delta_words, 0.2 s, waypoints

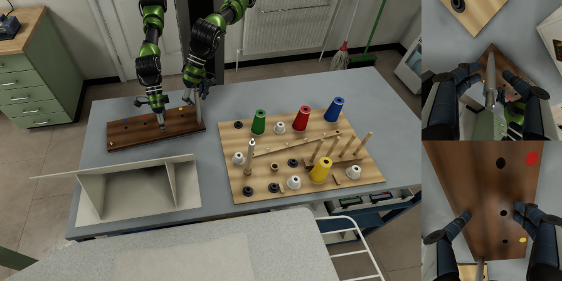R -229 775 689, 0 100 0, -22 0 98, 73, tips 0 -45 145, 12 45 146, -12 45 146. L -75 646 679, 0 100 1, -63 0 -78, 36, tips 0 27 145, 12 -26 147, -12 -26 147. Base. Camera 813, -3 80 60, 100 4 0

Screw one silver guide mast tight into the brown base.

R down 6 away 2 tipaway 0 close 1t500500500i500499500m500499500 L down 1 near 1 ccw 1 close 2t500498500i500503500m500503500 B500500500
